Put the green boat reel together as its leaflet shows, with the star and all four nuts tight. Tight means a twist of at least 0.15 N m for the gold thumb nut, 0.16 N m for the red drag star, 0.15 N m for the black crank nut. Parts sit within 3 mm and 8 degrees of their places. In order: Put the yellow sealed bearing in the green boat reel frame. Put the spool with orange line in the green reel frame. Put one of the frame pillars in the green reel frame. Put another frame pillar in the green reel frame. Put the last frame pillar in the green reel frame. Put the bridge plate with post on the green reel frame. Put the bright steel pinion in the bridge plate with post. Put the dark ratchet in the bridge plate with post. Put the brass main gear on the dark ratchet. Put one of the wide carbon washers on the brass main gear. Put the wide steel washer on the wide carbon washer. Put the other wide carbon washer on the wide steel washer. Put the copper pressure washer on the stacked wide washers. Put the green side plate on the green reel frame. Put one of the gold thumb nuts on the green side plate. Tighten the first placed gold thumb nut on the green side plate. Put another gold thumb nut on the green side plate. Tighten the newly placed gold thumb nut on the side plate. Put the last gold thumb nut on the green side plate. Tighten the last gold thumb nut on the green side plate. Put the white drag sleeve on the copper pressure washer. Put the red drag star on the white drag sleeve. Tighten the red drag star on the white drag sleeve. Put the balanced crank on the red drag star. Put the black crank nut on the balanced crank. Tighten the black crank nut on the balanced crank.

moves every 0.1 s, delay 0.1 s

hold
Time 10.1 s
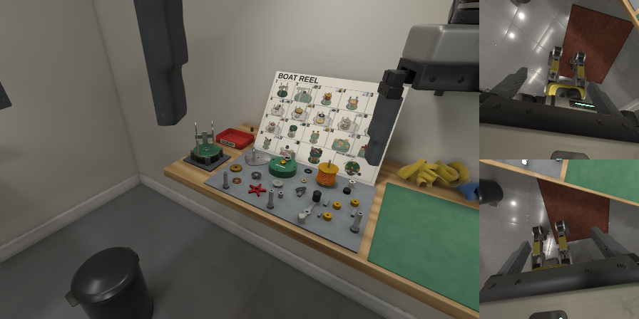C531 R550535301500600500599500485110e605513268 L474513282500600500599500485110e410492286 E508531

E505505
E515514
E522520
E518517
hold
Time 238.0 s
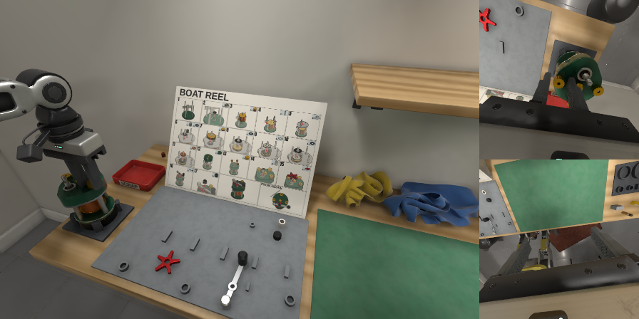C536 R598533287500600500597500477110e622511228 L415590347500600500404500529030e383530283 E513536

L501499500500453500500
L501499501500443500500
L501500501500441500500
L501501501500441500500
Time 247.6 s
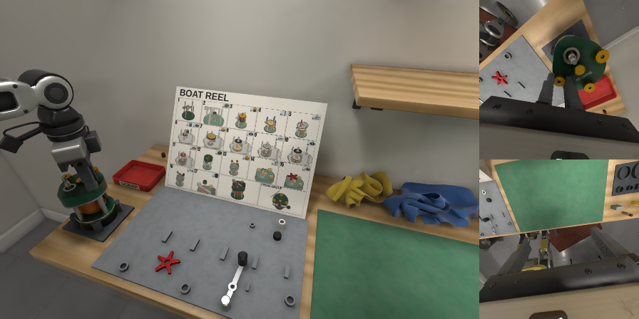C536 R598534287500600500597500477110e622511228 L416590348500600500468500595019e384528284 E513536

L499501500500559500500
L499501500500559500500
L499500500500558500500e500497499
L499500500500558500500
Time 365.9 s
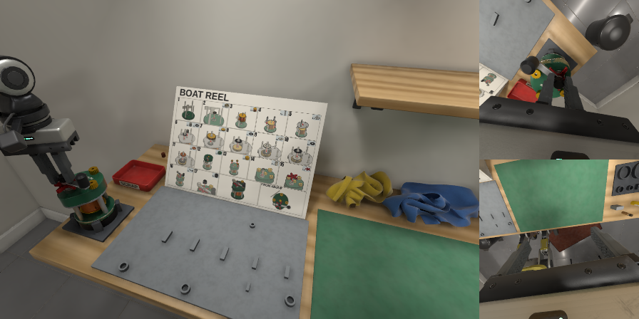C536 R598534287500600500597500477110e623511227 L405583343500600500401500485019e379529276 E513536

L500498500500500500505
hold
hold
L501501500500487500500
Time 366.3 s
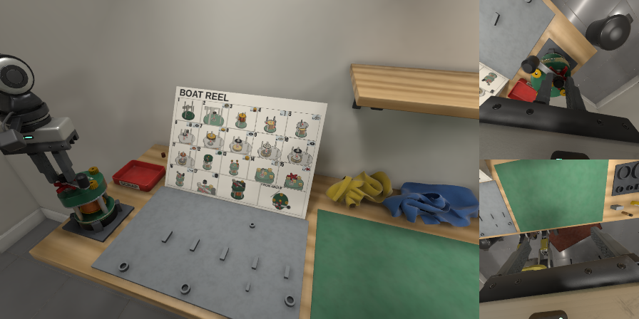C536 R598534287500600500597500477110e622511228 L405582344500600500401500485024e379529276 E513536

L502500500500463500500
L502500501500448500500e501497501
L502500502500443500500
L501500502500442500500
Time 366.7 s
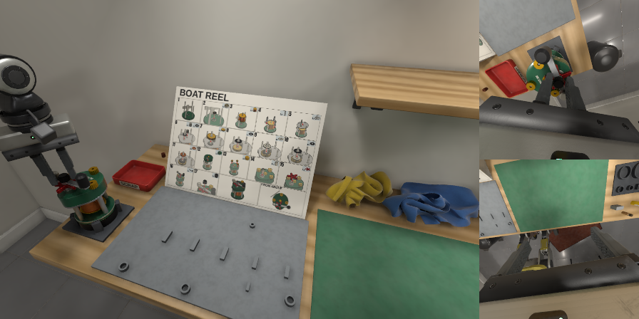C536 R598534287500600500597500477110e622511228 L406582344500600500426500433024e379528277 E513536

L501501502500442500500
L501500502500442500500e502497503
L500500503500443500500
L499500503500443500500
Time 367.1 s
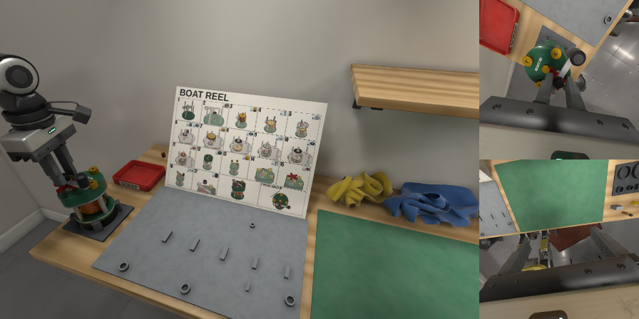C536 R598534287500600500597500477110e622511228 L406583345500600500494500400024e380528277 E513536

L499500502500442500500
L499500501500455500476
L499500500500479500500
L500500500500495500500
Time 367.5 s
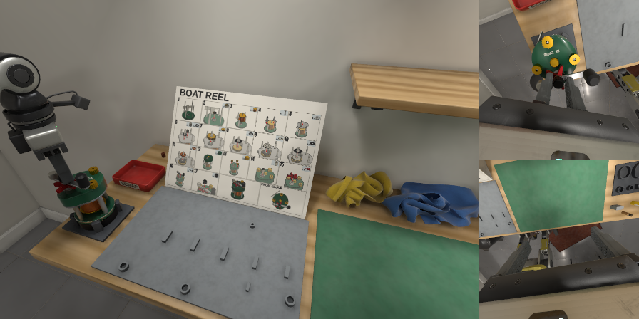C536 R598533287500600500597500477110e622511228 L406583346500600500570500428024e380528278 E513536

hold
hold
hold
L500500500
